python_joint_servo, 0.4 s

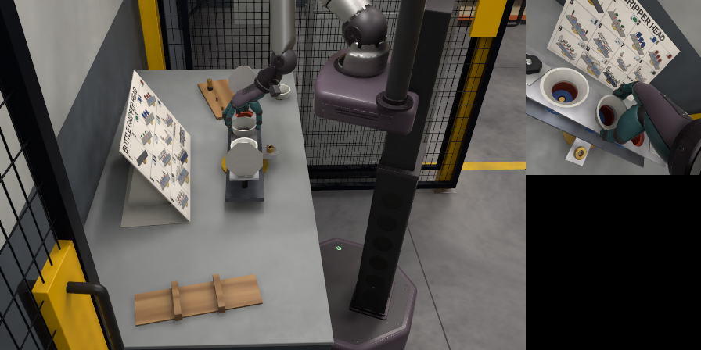R joints 20 54 23 140 -1 -43 -33, 370 77 152, 0 0 -100, 93 38 0, 64, tips 15 9 124, 24 88 125, 6 88 125, -10 43 56, -22 41 51. Torso joints 863. Base. Camera -146 1282 1033, 27 -72 -63, -93 -36 0
arm.servo_j([0.344, 0.939, 0.407, 2.436, -0.013, -0.756, -0.568])
arm.gripper.move(0.064)
arm.move_thumb(0.015, 0.009, 0.124)
arm.move_index(0.024, 0.088, 0.125)
arm.move_middle(0.006, 0.088, 0.125)
arm.move_ring(-0.010, 0.043, 0.056)
arm.move_little(-0.022, 0.041, 0.051)
torso.move(0.863)
base.move(0.000, 0.000, 0.000)

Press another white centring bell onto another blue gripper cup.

arm.servo_j([0.343, 0.956, 0.401, 2.430, -0.019, -0.765, -0.570])
arm.gripper.move(0.050)
arm.move_thumb(0.016, 0.030, 0.122)
arm.move_index(0.023, 0.077, 0.125)
arm.move_middle(0.006, 0.076, 0.124)
arm.move_ring(-0.010, 0.044, 0.055)
arm.move_little(-0.021, 0.041, 0.051)
